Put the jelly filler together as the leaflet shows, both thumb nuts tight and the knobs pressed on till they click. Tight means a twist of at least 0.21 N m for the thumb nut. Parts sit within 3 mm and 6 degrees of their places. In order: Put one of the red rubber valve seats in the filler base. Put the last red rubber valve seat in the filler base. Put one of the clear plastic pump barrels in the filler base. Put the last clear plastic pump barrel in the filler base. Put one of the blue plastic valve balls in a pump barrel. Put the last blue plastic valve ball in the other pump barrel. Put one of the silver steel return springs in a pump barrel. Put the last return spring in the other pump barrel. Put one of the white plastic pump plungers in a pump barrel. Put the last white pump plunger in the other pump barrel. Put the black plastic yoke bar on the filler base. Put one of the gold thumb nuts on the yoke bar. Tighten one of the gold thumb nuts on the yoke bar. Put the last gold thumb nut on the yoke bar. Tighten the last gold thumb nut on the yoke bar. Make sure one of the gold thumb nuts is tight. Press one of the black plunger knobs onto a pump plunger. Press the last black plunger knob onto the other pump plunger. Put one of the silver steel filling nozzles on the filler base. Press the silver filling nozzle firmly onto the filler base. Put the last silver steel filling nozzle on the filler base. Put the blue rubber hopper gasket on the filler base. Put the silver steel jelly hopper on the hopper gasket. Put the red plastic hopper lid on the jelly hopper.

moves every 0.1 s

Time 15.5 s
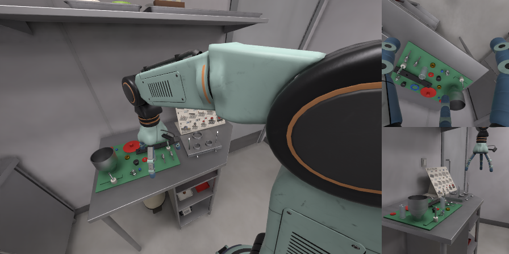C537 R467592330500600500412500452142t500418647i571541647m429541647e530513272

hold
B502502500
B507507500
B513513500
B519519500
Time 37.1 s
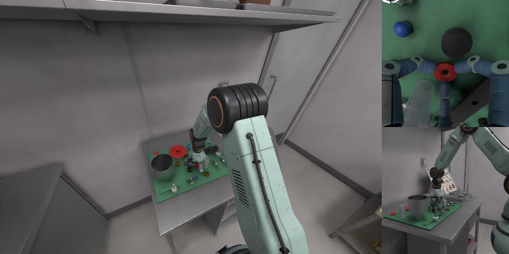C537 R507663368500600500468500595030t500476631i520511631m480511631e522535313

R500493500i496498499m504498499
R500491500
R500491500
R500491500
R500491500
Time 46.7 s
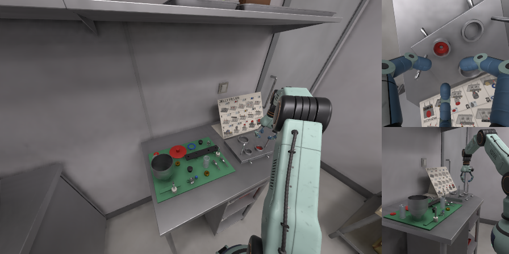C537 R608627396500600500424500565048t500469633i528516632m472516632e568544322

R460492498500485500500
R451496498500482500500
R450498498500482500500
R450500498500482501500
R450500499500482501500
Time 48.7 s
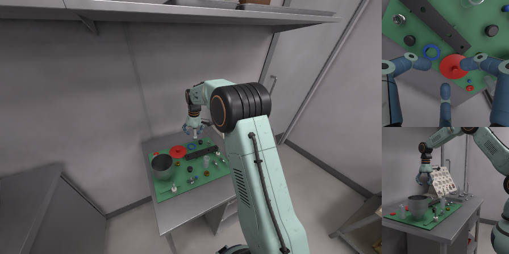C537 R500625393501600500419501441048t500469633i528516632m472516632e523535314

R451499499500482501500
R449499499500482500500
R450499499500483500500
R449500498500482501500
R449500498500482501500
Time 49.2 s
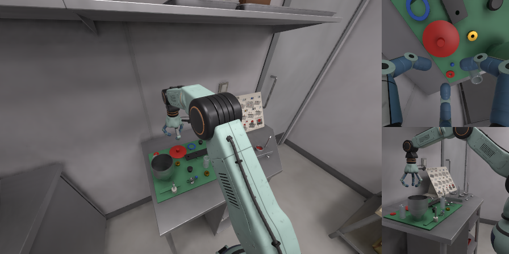C537 R473624393501600500444501417048t500469633i528516632m472516632e511543317

R449500498500482501500
R451502498500483500500
R459506498500487500500
R468509498500492501500
R473510498500494501500
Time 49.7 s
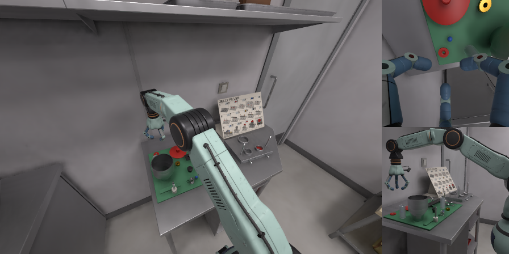C537 R449626392501600500468500405048t500469633i528516632m472516632e498556321

R475510498500495501500
R483507499
R494503500500499500500
hold
R501500500
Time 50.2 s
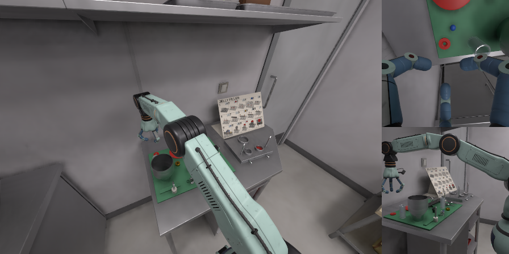C537 R442629392500600500472500404048t500469633i528516632m472516632e493562322

R500503500
R500516500
R500531501
R499538501
R499538501
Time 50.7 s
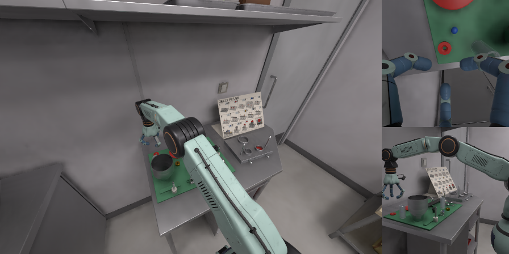C537 R442640392500600500472500404048t500469633i528516632m472516632e493564323

R499537500
R499535501
R499528501
R500520500
R500516500
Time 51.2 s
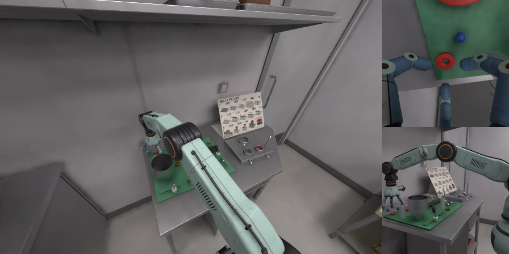C537 R441657392500600500472500404048t500469633i528516632m472516632e491571325

R500515500
R500509500
hold
hold
R500502500
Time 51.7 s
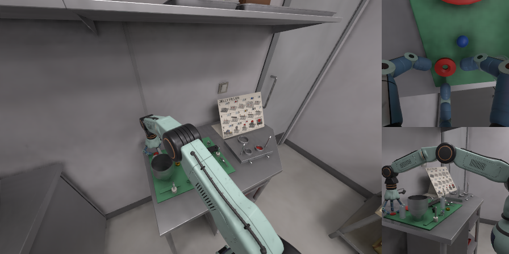C537 R441661392500600500472500404048t500469633i528516632m472516632e491572326

R500505500
R500507500
R500506500
R500505500
R500503501
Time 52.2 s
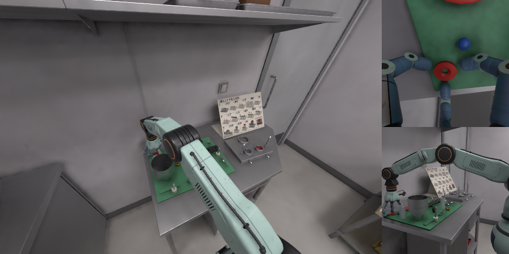C537 R441664392500600500472500404048t500469633i528516632m472516632e490574326

R500502501
R500503500t500499500
hold
Ri500500501m499500501
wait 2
Rt500504501i496498501m504498501
hold
Rt500504500
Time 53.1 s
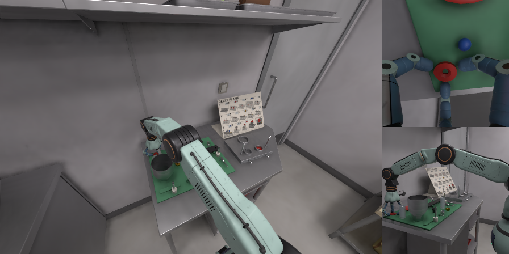C537 R441664392500600500472500404041t500472633i525514632m476514632e490574326

Rt500506500i496498500m504497500
Ri496498500m504497500
Ri496498500
Rt500503500i496498500m504498500
Rt500498500i500500501m500500501
Rt500500499i498498499m503499499
Rt500501499i496498498m504498498
Rt500502499i497498498
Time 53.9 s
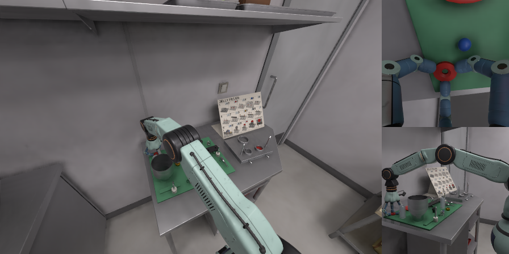C537 R441664392500600500472500404031t500476632i520512632m480511632e490574326

R500501500t500503499i496498498
R500500500i496498499m504498499
R500499500
R500497500
R500496500
R500497500
R500495500
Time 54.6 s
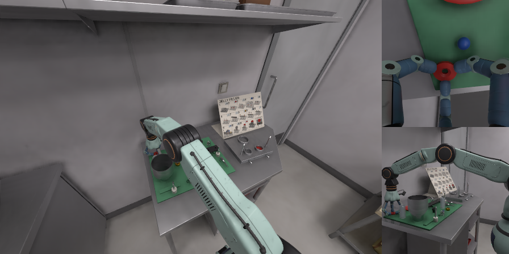C537 R441663392500600500472500404030t500477632i520511632m480511632e490573326

R500492500
R500489500
R500488500
R500488500
R500489501
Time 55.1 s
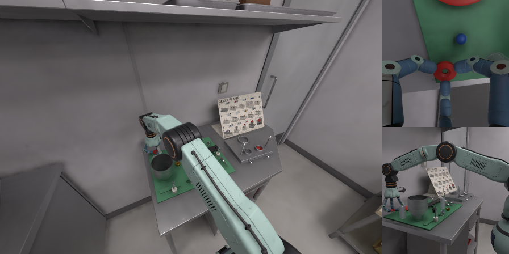C537 R441657392500600500472500404030t500477632i520511632m481511632e491571325

R500492500m503497498
R500496500
hold
hold
R503488501
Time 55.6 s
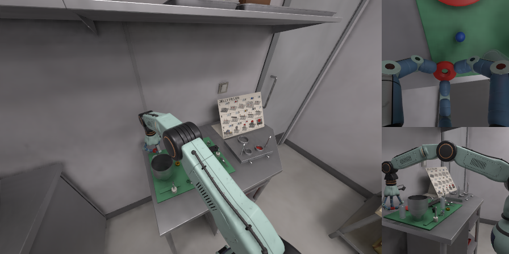C537 R441655392500600500472500404030t500477632i520511632m480510632e491570325

R507476502
R510473501
R513476501
R524476503500504500500i497497498
R537478504500507500500
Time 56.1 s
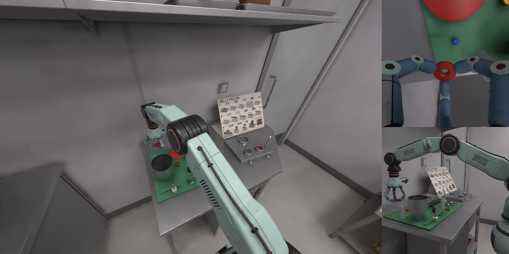C537 R448642393500600500470500405030t500477632i520511632m480510632e497560323

R546480505500508500500
R548483504500508500500
R547484504500509500500
R546485504499509499500
R548488502499509499500
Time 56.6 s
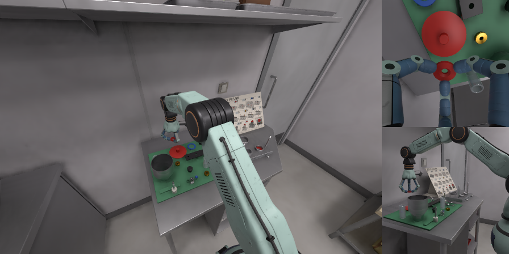C537 R474633395500600500455500411030t500477632i520511632m480510632e510546320

R549493500500509499500
R549496498500509499500
R549497497500509500500
R550497497500509500500
R550497498500509499500
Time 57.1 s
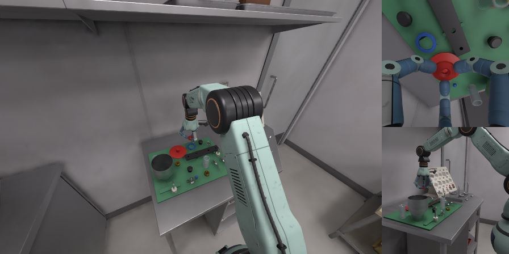C537 R501630394499600501440500420030t500477632i520511632m480510632e523536315

R550497498499509499500
R549498498499509499500
R549498498500509499500
R549497499500509500500
R550497498500509500500
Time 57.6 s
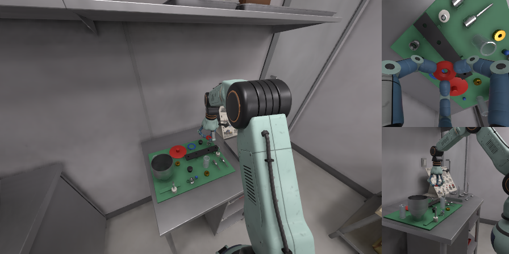C537 R528629393500600500428500431029t500477632i520511632m480510632e533532313

R550498498500509499500
R550498497500509499500
R551497498500509499500
R550496498500509499500
R549496498500509500500
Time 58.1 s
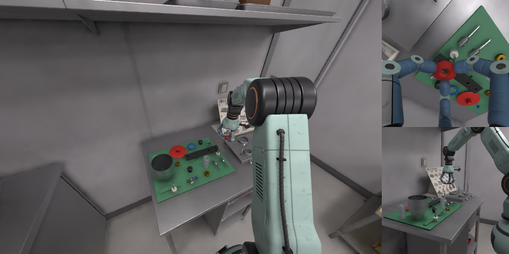C537 R555627391500600500417500445029t500477632i520511632m480510632e543531312

R550497497500509500500
R550498497499509499500
R549499498499509499500
R546500499500509499500
R535505499500507499500
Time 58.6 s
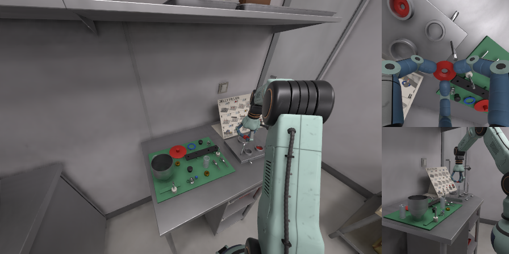C537 R582626390500600500408500460029t500477632i520511632m480510632e554533313

R522510499500504499500
R514513500500502500500
R512517500500502500500
R508526500
R504536500
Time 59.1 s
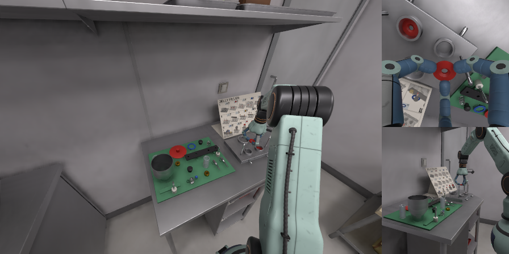C537 R591635390500600499407500464029t500477632i520511632m480510632e559537317

R501540500
R500540500
R500528500
R500515499
R500509499
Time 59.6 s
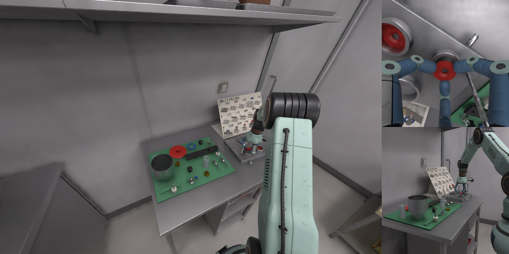C537 R591652389500600499407500464029t500477632i520511632m480510632e561543322

R499508500
hold
R500501500
hold
hold
Rt500502500i498498499m503498498
